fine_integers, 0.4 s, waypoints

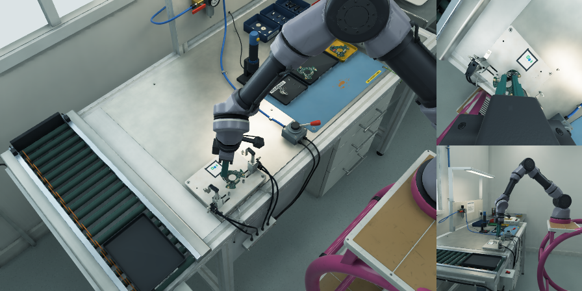R 713 221 919, 8 6 -99, 63 -78 0, 12. Camera 226 644 1923, 46 -38 -81, -69 -73 -5
71287,22114,91871,-29277,-10342,-1469,1150

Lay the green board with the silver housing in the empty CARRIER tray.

71249,22833,96152,-29277,-10344,-1497,774
